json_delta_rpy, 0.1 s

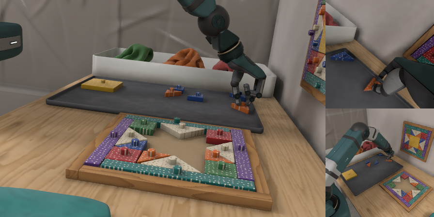R 738 219 822, 0 17 -99, 100 6 1, 3, tips 15 33 124, 16 58 125, 7 43 72. Base. Camera 586 -661 1033, -7 96 -28, 99 10 9

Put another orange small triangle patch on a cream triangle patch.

{"arm": {"position": {"x": 0.2, "y": -0.1, "z": 1.7}, "grip": 0.00, "middle": {"middle_x": 0.0, "middle_y": 0.1, "middle_z": -1.8}}}
